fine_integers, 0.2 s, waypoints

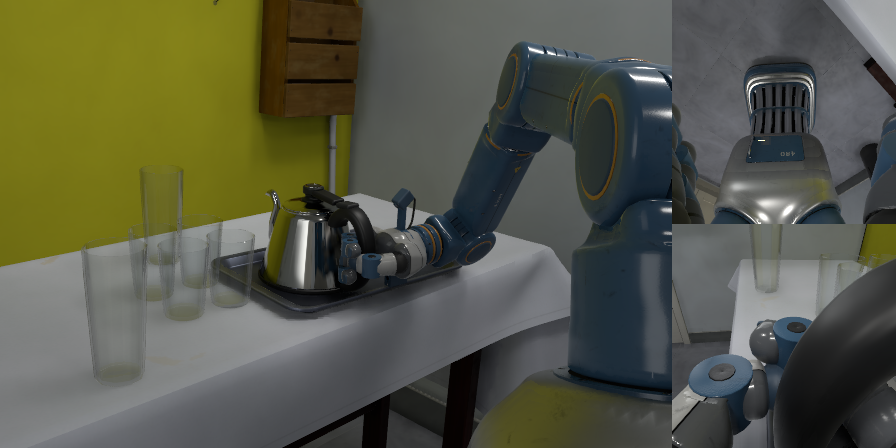R 244 -580 65, 82 57 -4, 57 -82 -1, 0, tips 0 7 96, 19 -7 104, -18 -3 107. L 514 -46 361, 0 0 -100, 0 -100 0, 115, tips 0 72 116, 15 -71 117, -15 -71 117. Camera 276 328 387, -2 -96 -28, -100 0 5
24359,-58012,6500,-19211,-5845,-18304,0,0,715,9635,1894,-737,10353,-1828,-329,10686,51417,-4616,36103,-31415,-7,8,11460,0,7197,11557,1521,-7065,11729,-1519,-7064,11729

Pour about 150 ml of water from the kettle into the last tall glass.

24545,-58131,6568,-19396,-6390,-18806,0,0,1055,9256,1495,-1470,9467,-1506,-1133,9870,51395,-4609,36117,-31416,-6,2,11460,0,7197,11557,1521,-7065,11729,-1519,-7064,11730
